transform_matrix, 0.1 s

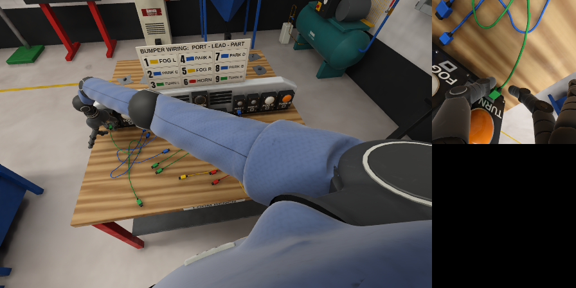R 1041 116 931, 22 -7 -97, -28 95 -14, 78, tips 0 -28 180, 15 126 155, -15 20 178. Base. Head -30 53. Camera 124 -39 1752, 52 -31 -80, -51 -86 0
matrix: -0.934 -0.281 0.222 1.041 -0.304 0.950 -0.074 0.116 -0.190 -0.136 -0.972 0.931; gripper: 0.078; thumb: 0.000 -0.028 0.180; index: 0.015 0.126 0.155; middle: -0.015 0.020 0.178
base: 0.000 0.000 0.000
head: -0.532 0.918

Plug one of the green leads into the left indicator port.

matrix: -0.929 -0.300 0.218 1.041 -0.323 0.943 -0.078 0.117 -0.182 -0.143 -0.973 0.929; thumb: 0.000 -0.028 0.179
